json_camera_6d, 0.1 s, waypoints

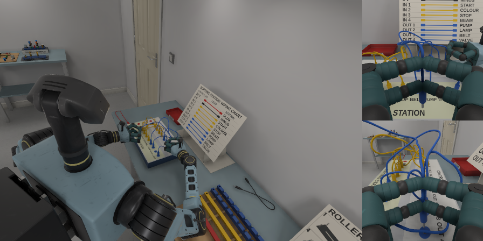R -64 115 1114, -50 -49 72, 86 -23 45, 0, tips 19 -5 110, 19 6 110, -19 7 109, -19 -6 109. L -217 61 1061, 86 -16 49, 49 54 -68, 0, tips 19 5 109, 19 -6 109, -19 -6 108, -19 6 108. Base. Camera 862, 9 -81 -58
{"right": {"position": [-0.064, 0.115, 1.114], "rotation": [0.057, -0.844, -0.533, 0.865, -0.226, 0.449], "gripper": 0.000, "thumb": [0.019, -0.005, 0.110], "index": [0.019, 0.006, 0.110], "middle": [-0.019, 0.007, 0.109], "ring": [-0.019, -0.006, 0.109]}, "left": {"position": [-0.217, 0.061, 1.061], "rotation": [0.157, -0.824, -0.544, 0.492, 0.543, -0.680], "gripper": 0.000, "thumb": [0.019, 0.005, 0.109], "index": [0.019, -0.006, 0.109], "middle": [-0.019, -0.006, 0.108], "ring": [-0.019, 0.006, 0.108]}, "base": [0.000, 0.000, 0.000]}

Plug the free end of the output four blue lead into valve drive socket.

{"right": {"position": [-0.061, 0.121, 1.112], "rotation": [0.056, -0.844, -0.533, 0.865, -0.226, 0.449], "gripper": 0.000, "thumb": [0.019, 0.003, 0.104], "index": [0.019, -0.005, 0.101], "middle": [-0.019, -0.003, 0.101], "ring": [-0.019, 0.003, 0.101]}, "left": {"position": [-0.217, 0.061, 1.061], "rotation": [0.161, -0.821, -0.548, 0.487, 0.548, -0.680], "gripper": 0.000, "thumb": [0.019, -0.002, 0.103], "index": [0.019, 0.004, 0.101], "middle": [-0.019, 0.003, 0.101], "ring": [-0.019, -0.003, 0.101]}, "base": [0.000, 0.000, 0.000]}
